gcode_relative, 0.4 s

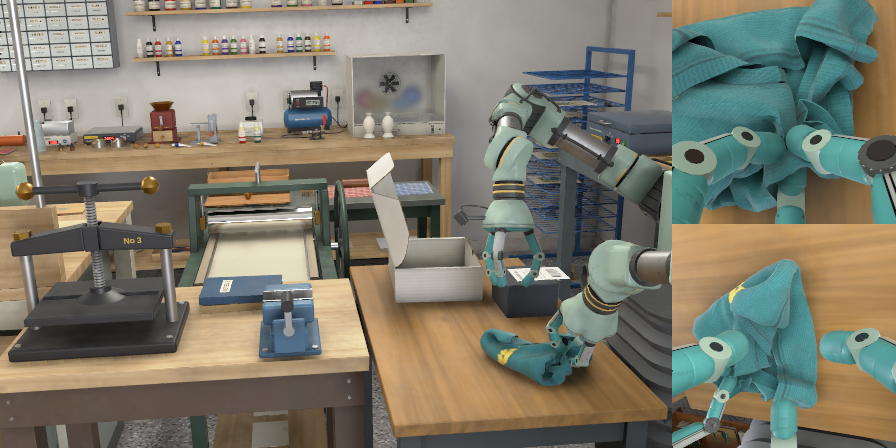R 450 -24 140, 7 30 -95, -59 -76 -28, 50, tips 0 -33 147, 28 17 147, -29 16 147. L 378 98 44, 10 -54 -84, -91 -39 14, 3, tips 0 10 145, 4 -6 142, -12 -1 143. Base. Camera 859 1251 622, -7 -96 -27, -100 8 -3

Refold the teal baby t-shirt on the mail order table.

T1 G91 G1 X15.2 Y4.8 Z5.6 A0.0 B3.2 C-7.7 S50.1
T2 G91 G1 X0.0 Y0.0 Z0.0 A0.0 B0.0 C0.0 S14.2
